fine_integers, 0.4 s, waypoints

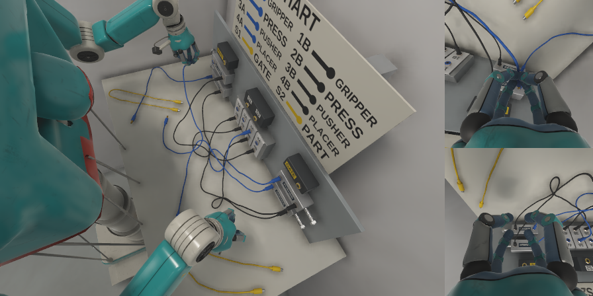R 334 -281 160, 44 1 -90, 63 71 31, 30, tips 0 -22 123, 22 0 123, 0 22 123, -22 0 123. L 434 287 198, 24 -4 -97, -85 47 -24, 6, tips 0 6 121, 8 0 122, 0 -13 124, -13 0 124. Base. Camera 237 -331 764, 26 40 -88, 91 -40 9
33377,-28055,16028,10281,25114,2450,3012,0,-2151,12272,2163,0,12289,0,2202,12342,-2230,0,12271,43415,28712,19776,-15091,25251,-2421,575,0,600,12116,753,0,12190,0,-1315,12376,-1306,0,12402,0,0,0

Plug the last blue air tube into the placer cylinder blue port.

33367,-28042,16030,10279,25111,2450,3029,0,-2183,12248,2172,0,12285,0,2200,12357,-2228,0,12265,45633,30807,17927,-13224,26959,-1482,0,0,-618,11303,-1220,0,10774,0,1194,10739,1165,0,10744,4,0,0
